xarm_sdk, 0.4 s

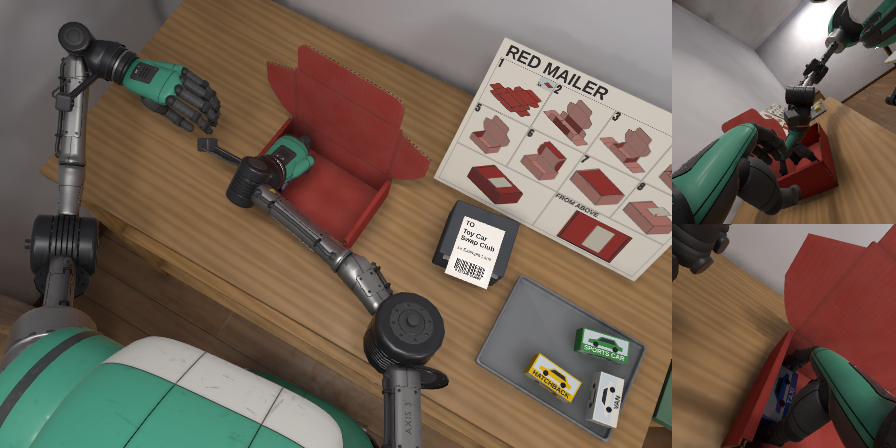R 574 197 27, 8 8 -99, 99 -15 7, 86, tips 15 -2 125, 24 98 125, 6 99 126, -10 43 56, -22 42 51. L 530 336 151, 2 -58 -81, -3 81 -59, 44, tips 15 -18 124, 21 -76 125, 4 -77 126, -13 -77 121, -27 -79 109. Base. Camera 200 -77 960, 31 13 -94, 43 -90 2
right.set_servo_cartesian([573.6, 196.5, 27.0, 176.2, -5.1, 82.0])
right.set_gripper_position(757)
right.move_thumb(15.2, -1.9, 124.5)
right.move_index(23.8, 98.3, 125.3)
right.move_middle(6.1, 98.9, 125.6)
right.move_ring(-10.3, 42.7, 56.1)
right.move_little(-22.2, 41.7, 50.7)
left.set_servo_cartesian([530.2, 335.8, 150.7, -144.2, -0.1, -177.9])
left.set_gripper_position(388)
left.move_thumb(15.0, -17.7, 124.2)
left.move_index(20.8, -76.2, 125.1)
left.move_middle(4.1, -76.8, 125.6)
left.move_ring(-12.7, -76.9, 121.5)
left.move_little(-27.1, -78.7, 109.2)
base.move(0.0, 0.0, 0.0)

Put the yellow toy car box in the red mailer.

right.set_servo_cartesian([573.9, 196.6, 26.5, 176.1, -5.1, 81.9])
right.set_gripper_position(826)
right.move_thumb(15.3, -7.3, 124.4)
right.move_index(23.8, 100.8, 125.2)
right.move_middle(6.1, 100.9, 125.6)
right.move_ring(-10.2, 41.0, 60.9)
right.move_little(-20.9, 38.7, 58.2)
left.set_servo_cartesian([530.4, 335.5, 150.5, -144.2, -0.1, -177.9])
left.set_gripper_position(393)
left.move_thumb(15.2, -16.9, 123.8)
left.move_index(20.8, -76.4, 125.1)
left.move_middle(4.1, -76.9, 125.1)
left.move_ring(-12.8, -76.4, 121.4)
left.move_little(-27.1, -78.6, 109.2)
base.move(0.1, 0.1, 0.0)
